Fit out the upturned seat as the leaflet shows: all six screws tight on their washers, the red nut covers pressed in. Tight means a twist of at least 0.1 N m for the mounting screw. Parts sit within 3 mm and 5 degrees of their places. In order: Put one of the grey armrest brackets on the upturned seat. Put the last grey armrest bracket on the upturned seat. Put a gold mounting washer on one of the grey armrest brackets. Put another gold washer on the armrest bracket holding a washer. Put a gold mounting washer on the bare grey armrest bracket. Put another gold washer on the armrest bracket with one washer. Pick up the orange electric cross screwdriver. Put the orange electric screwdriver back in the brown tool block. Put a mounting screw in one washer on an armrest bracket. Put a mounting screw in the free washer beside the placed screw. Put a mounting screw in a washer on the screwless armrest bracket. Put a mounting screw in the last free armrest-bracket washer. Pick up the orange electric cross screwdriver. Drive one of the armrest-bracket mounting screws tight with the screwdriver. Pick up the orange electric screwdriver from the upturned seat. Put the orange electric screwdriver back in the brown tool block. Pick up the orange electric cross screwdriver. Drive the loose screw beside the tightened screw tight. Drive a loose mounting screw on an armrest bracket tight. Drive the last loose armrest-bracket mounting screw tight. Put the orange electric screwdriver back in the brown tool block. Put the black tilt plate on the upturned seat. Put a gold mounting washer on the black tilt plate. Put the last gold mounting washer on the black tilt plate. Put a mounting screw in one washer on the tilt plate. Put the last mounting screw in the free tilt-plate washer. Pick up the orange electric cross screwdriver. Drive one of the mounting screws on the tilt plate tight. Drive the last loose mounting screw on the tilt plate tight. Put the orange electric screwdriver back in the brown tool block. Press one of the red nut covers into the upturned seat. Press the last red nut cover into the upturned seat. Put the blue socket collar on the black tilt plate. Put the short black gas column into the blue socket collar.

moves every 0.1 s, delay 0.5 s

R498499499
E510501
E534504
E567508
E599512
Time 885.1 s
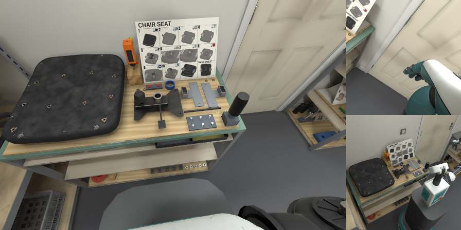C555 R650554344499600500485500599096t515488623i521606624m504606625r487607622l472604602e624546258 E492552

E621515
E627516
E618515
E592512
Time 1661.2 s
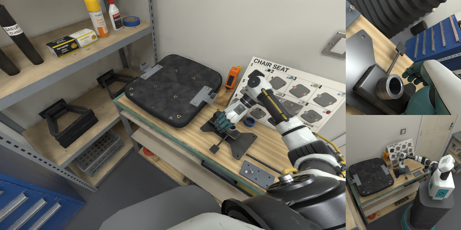C551 R564649355482597518427500431080t515499625i521595625m504595625r488596622l472596607e595597287 E480550

R499501499
R498504500
R498505500
R498505500
R499505500
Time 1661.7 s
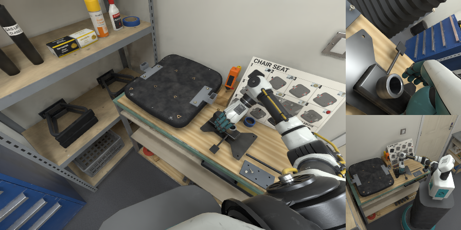C551 R564649355482597518427500431080t515499625i521595625m504595625r488596622l472596607e594597287 E480550

R499505500
R499504499
R500504499
R500504498
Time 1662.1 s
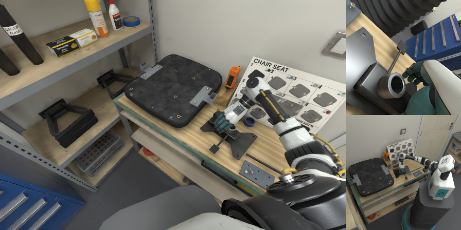C551 R564651355482597518427500431080t515499625i521595625m504595625r488596622l472596607e593599287 E480550

R499504499
R499504499
hold
R499500499
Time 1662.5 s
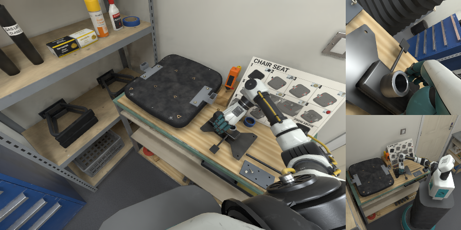C551 R563653355482597518427500431080t515499625i521595625m504595625r488596622l472596607e592600287 E480550

hold
hold
Ri500498500m500499500r500499500l500499500
Rt500504500i500494500m500495500r500495500l500496502
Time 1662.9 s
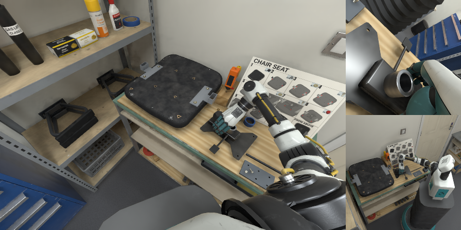C551 R564656355482597518427500431080t515499625i521595625m504595625r488596622l472596607e590602287 E480550

Ri500494500l500497501
Rt500504500i500494500m500495500r500495500l500491502
Rt500504500i500494500m500495500r500495500l500491501
Rt500504500i500494500m500495500r500495500l500492501
Rt500504500i500494500m500495500r500495500l500494500
Rt500504500i500495500m500495500r500495500l500494500
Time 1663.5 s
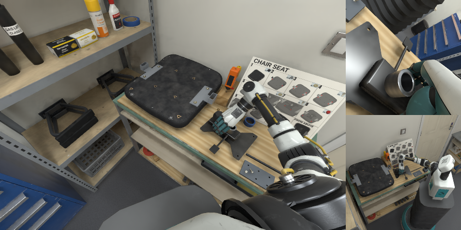C551 R563656355482597518427500431075t515501625i521591625m504592625r488593622l472594608e590602287 E480550

Rt500504500i500495500m500495500r500495500l500495500
Rt500504500i501500500m500495500r500495500l500494500
Rt500504500i500501500m500495500r500495500l500494500
Rt500504500i500501500m500501500r500495500l500495500
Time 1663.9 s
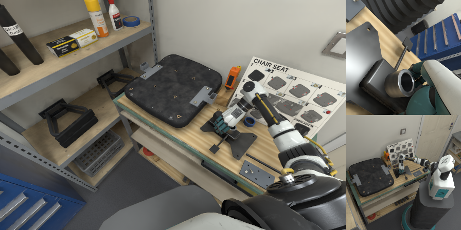C551 R564656355482597518427500431064t515506625i521583625m504586625r488587622l472583609e590602287 E480550

Rt500507500i500496500m500498500r500499500l500503500
Rt501520497i500488499m500494499r500497500
Rt502532494i500482498m500490498r500496499
Rt503534492i499482497m500489497r500495499
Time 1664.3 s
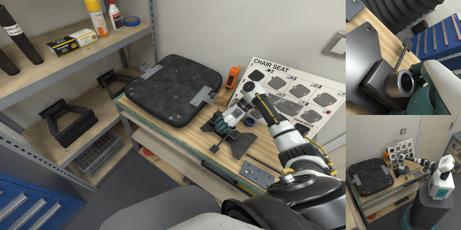C551 R563656355482597518427500431056t515510625i521581625m504581625r488581622l472576609e590602287 E480550

Rt503535491i499479496m500487497r500494499l501497500
hold
hold
hold
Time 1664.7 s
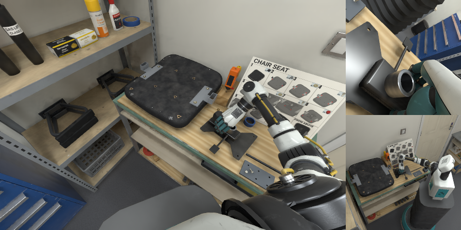C551 R564656355482597518428500431052t515513624i521580625m504581625r488581622l472577609e590602287 E480550

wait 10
R500497499
R500496499
R500495500
R500493500
R499491499
R499489498t501535491
R499488498
R499488499t498535491
R499485499
R499485499
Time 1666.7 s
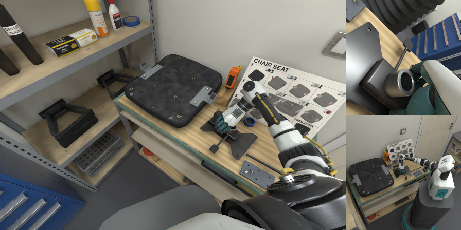C551 R564656355483597518428500431052t516513624i521580625m504580625r487580622l473575609e590602287 E480550

R499488498
R500491498
Rt497535491
hold
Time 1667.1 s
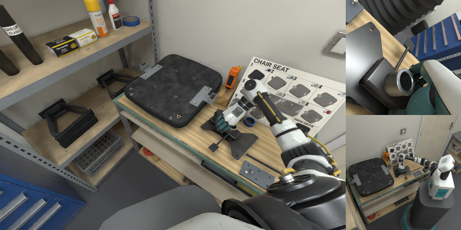C551 R563654355483597518427500431052t518513625i521580625m504579625r487579621l473575609e591600287 E480550

R499495498
hold
hold
hold
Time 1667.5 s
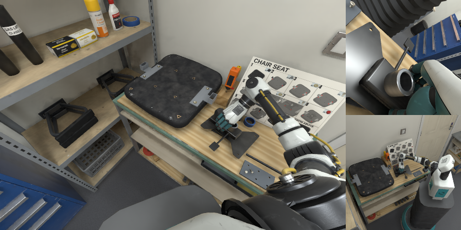C551 R563651355483597518427500431052t517513625i521580625m504579625r487579621l473575609e593599287 E480550

R499489498
R500484499
R500476499
R501471500
R500468500
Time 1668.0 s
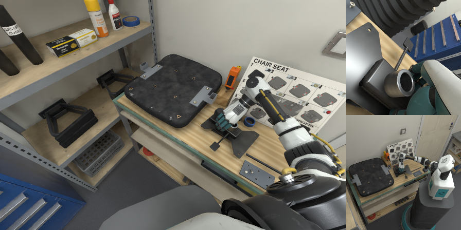C551 R563650355482597518427500431052t516513624i521580625m504580625r487580621l473575609e593599287 E480550

R500467500
R500466499
R500466499
R501469499
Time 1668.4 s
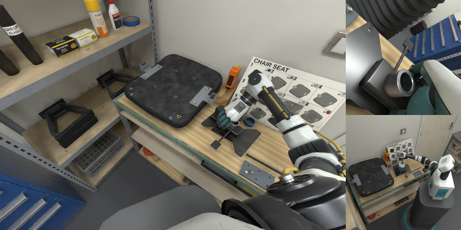C551 R563645355482597518427500431052t516513624i521580625m504580625r487580621l473575609e595596287 E480550

R501473499
R501478498
R500483498t497535491m501488497r501495499
hold
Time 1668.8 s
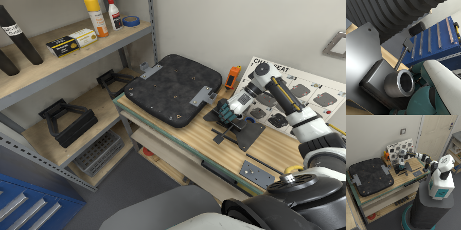C551 R564633356483597518427500431052t515513624i521580625m504580625r487580621l473575609e599590288 E480550

hold
hold
hold
R500494498
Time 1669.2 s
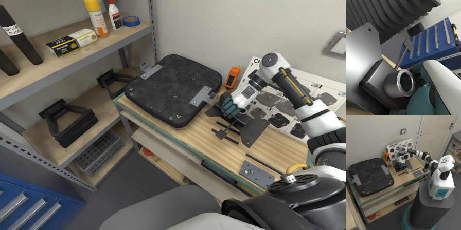C551 R564625356482597518427500431052t515513624i521580625m504580625r487580621l473575609e601584289 E480550

Rt500535491 B502502501
B509509502
B520519504
B529528506
B536535508
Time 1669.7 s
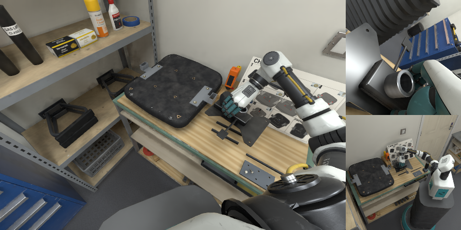C551 R564624356482597518427500431052t514513624i521579625m504580625r488580621l473575609e602584289 E480550

R494496502500500500500 B541540509
R499496500 B543542509
Rt501535491r500495500 B542540508
B538536508
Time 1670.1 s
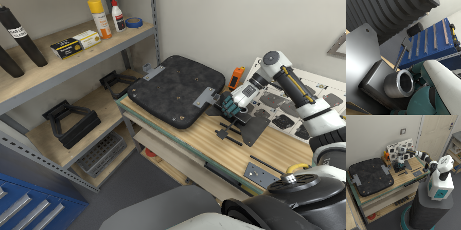C551 R558621357482597518428500430052t514513624i521579625m504580625r488580621l473575609e597580290 E480550

B533532507
B524524505
B514513503
hold
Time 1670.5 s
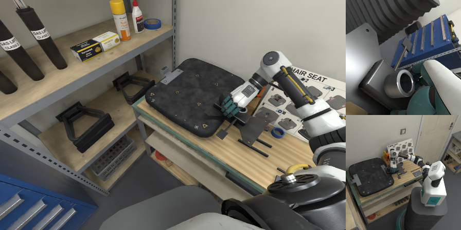C551 R563622359483597518427500431052t514513624i521579625m504580625r488580621l473575609e605582290 E480550

hold
hold
Rt502535491
hold
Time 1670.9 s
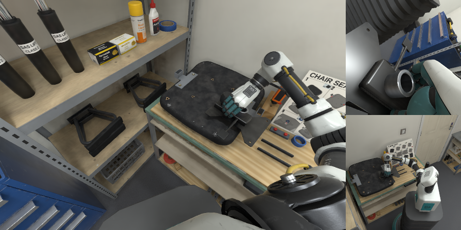C551 R569621359482597518428500431052t514513624i521579625m504580625r488580622l473575609e609579291 E480550

hold
hold
hold
hold
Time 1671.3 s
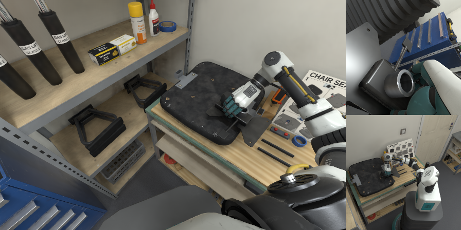C551 R570621359482597518428499431052t515513624i521579625m504580625r488580622l473575609e607579292 E480550

R499495501500503500500
R497495506500505500500
R497495511500509500500
R498495515500511500500
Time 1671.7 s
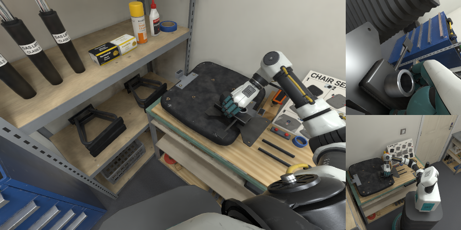C551 R569621359482597518428500431052t516513624i521579625m504580625r488580622l473575609e607580292 E480550

R498496517501513500500
R498496518501514500500
R498495519501514500500
R497494519500514500500
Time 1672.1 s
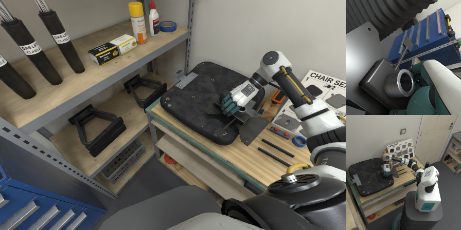C551 R568621361483597519425499434052t516513624i521579625m504580625r488580622l473575609e606581293 E480550

R496494519500514500500
R496495518500514500500
R496495518501514500500
R497494518501514500500
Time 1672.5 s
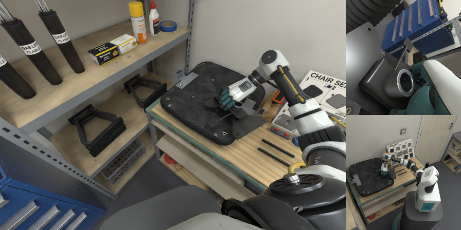C551 R568621369487597522414499450052t516513625i521579625m504580625r488580622l473575609e603583295 E480550

R497494517501514500500
R496495518501514500500
R496495518501514500500
R496495519501514500500
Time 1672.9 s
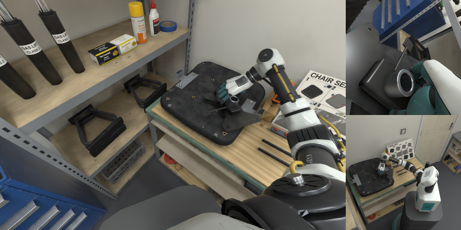C551 R567621378491597523405499468052t516513625i521579625m505580625r488580622l473575609e598587298 E480550

R497495519500514500500
R498495518500514500500t499535491m500488497r501495499
R498495518501514500500
R498496518501514500500
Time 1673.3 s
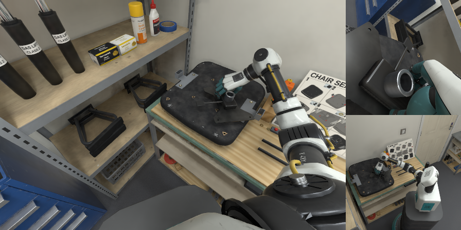C551 R566622386496597525401499487052t516513625i521579625m505580625r488580622l473575609e594589301 E480550

R497498517501514499500
R497498516501514499500
R497498515501514500500
R499498515501514500500
